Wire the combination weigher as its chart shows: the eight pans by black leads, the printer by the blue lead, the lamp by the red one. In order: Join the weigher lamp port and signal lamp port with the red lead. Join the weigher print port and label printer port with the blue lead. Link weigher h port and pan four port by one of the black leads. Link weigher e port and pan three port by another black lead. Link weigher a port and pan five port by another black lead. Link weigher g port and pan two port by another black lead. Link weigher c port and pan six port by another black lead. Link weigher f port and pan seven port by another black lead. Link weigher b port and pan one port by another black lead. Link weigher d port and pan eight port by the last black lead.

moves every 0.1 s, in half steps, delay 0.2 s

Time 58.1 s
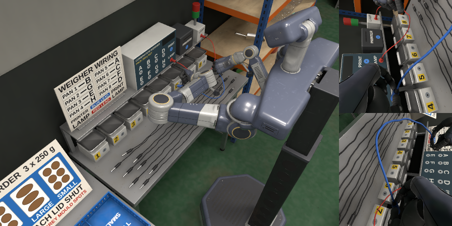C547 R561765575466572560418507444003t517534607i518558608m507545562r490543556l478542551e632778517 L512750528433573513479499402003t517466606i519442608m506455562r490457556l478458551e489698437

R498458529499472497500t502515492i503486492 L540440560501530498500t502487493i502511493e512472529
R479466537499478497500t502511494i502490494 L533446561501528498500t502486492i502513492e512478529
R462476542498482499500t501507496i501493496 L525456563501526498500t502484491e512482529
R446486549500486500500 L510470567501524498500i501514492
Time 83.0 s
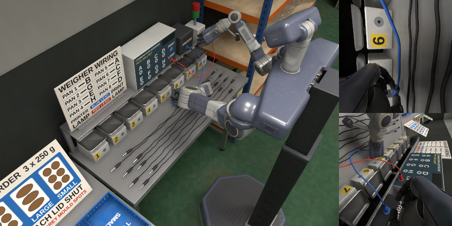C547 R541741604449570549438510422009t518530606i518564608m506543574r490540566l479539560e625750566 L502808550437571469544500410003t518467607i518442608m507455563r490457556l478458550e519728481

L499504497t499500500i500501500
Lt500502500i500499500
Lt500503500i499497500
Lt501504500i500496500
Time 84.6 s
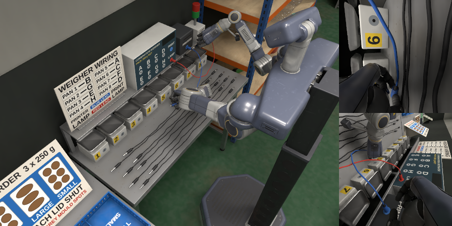C547 R541741604448570549438510422009t518530606i518564608m506543574r490540566l479539560e625750566 L501811550437571469544500410003t517467604i519440604m507457571r490460562l479461556e520730481

L502470497t500503501i500497501m500500501r500500502l500500501e492480502
L501470498t500499500i500501500l500500501
L498474499
L499484497
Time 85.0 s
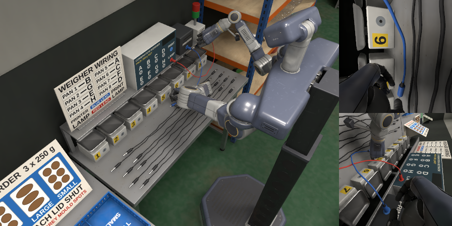C547 R541741604448570549438509422009t518530606i518564608m506543574r490540566l479539560e625750566 L501806550437571469544500410016t517475607i517431608m507457574r490460565l479461559e518727481

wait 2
L501498498
hold
L501502498500504500500
L501510498500510500500
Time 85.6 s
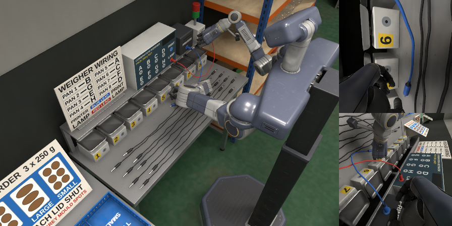C547 R541741604449570549438510422009t518530606i518564608m506543574r490540566l479539560e625750566 L501803550437571469544500410014t517474607i517433608m507457574r490460566l479461559e517725480

L503520499500514500500
L503528502502516501500
L500526507502508501500t500499499i501502499
L495516511501490498500t500496498i501505498m500500499r500500498l500500499
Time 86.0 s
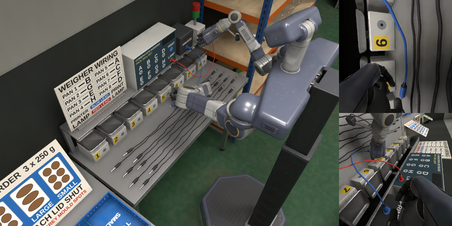C547 R541741604449570549438510422009t518530606i518564608m506543574r490540566l479539560e625750566 L501806551434571474536500407014t517474607i517433608m507457574r490460566l479461559e516726479

L492508514501478498500t500499499i500502499m500499500r499500500l501500500
L491506511500476500500t500495498i500505498m500500498r500500498l500500499
L495506504500482500500t500501501i500500501m500500501r500500501l500500501
L497506501t500498500i500502500m499500500r500500499l500500499
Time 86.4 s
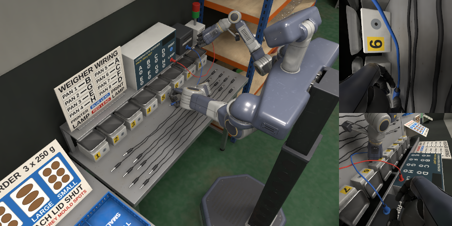C547 R541741604449570549438510422009t518530606i518564608m506543574r490540566l479539560e625750566 L500810553437571469544500410010t517471605i518436607m507457573r490460565l479461559e521730482

L499508497500498500500t500502502i499497502m500500502r500500501l500500501
Li499496502r500500501
Li499495503
Lt501497501i500503502
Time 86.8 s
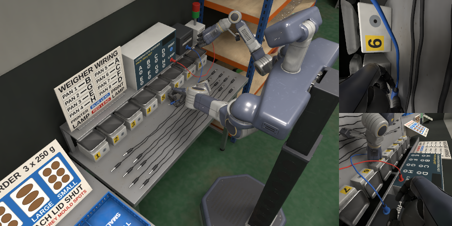C547 R541741604448570549438510422009t518530606i518564608m506543574r490540566l479539560e625750566 L500811554439571465550500413007t517470605i518438606m506457574r490460565l478461559e527732484

hold
Lt501496501
Lt501496500i500504501
L503504492i500504501
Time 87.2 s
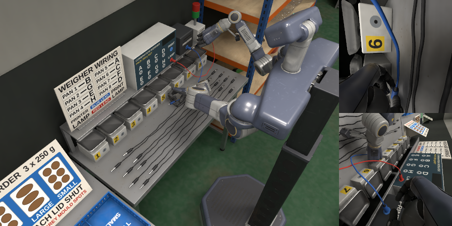C547 R541741604448570549438509422009t518530606i518564608m506543574r490540566l479539560e625750566 L500810555439571465550500413005t517468606i518439607m507457574r490460566l478461560e527732484

L504496490t501500499i500502500
L505484492t501494496i501507496m500500498r500500498l501499498e492486502
L506470494t502488493i503512492m500500497r500500497e487478501
L508466495t501490495i502509495m500500497l501500497e489480503
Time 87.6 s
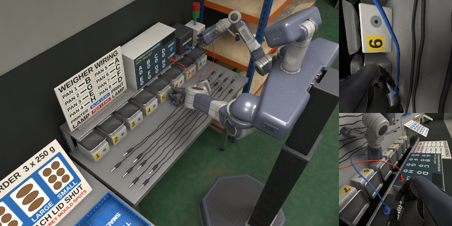C547 R541742604449570549438510422009t518530606i518564608m506543574r490540566l479539560e625750566 L500810554439571465550500413003t517467606i518441608m507457574r490460566l478461560e526731484

L508474495t501495498i501505498m500500497r500500497l501500497
L504482498m500500497r500500497
Li500505497m500500497r500500497l500500498
Lt500493497i500507497m500500497r500500497l500500498
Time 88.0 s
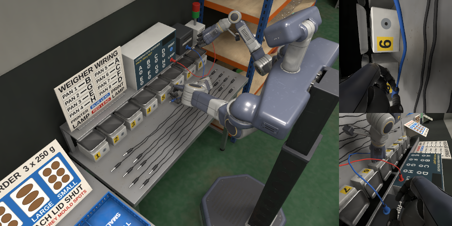C547 R541741604448570549438510422009t518530606i518564608m506543574r490540566l479539560e625750566 L501804554439571465550500413002t517466606i519441608m507457570r490460562l479460556e523727484

hold
Lm500500497r500499497l500499498
hold
L503494495500502500500t501493497m500500497l500499498
